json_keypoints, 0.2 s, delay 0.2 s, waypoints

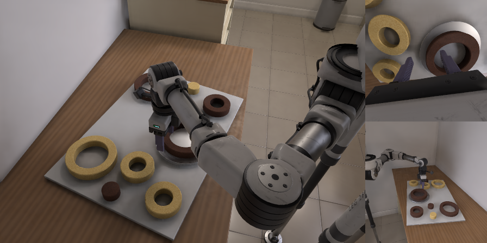R 644 100 89, 0 -1 -100, 0 -100 1, 65. Base. Camera 432 614 732, 21 -67 -72, -94 -33 3
{"arm": {"points": [644.4, 100.8, 209.4, 644.0, 142.6, 89.2, 643.9, 57.9, 89.6]}, "base": [0.0, 0.0, 0.000]}

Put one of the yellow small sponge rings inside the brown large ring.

{"arm": {"points": [689.6, 169.8, 191.9, 689.7, 186.8, 71.9, 689.7, 152.7, 72.0]}, "base": [-0.5, 0.3, 0.001]}
